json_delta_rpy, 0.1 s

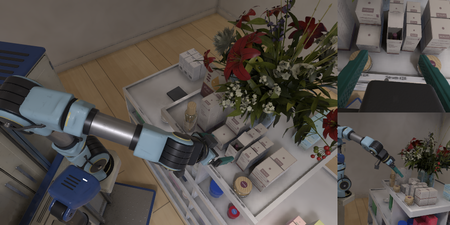R 197 -592 176, 51 -50 -69, -71 -70 -1, 80. Camera -168 -500 809, 59 12 -80, 20 -98 0

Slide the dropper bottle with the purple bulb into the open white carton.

{"done": true}
